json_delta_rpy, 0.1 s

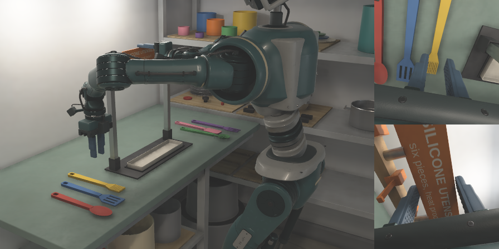R 531 5 396, 100 2 0, 0 1 100, 57. L 505 289 121, 1 0 -100, 2 -100 0, 26. Base. Camera -462 1265 694, 50 -80 -33, -84 -54 0

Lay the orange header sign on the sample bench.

{"right": {"position": {"x": -0.8, "y": -0.2, "z": -0.1}, "grip": 0.15}}
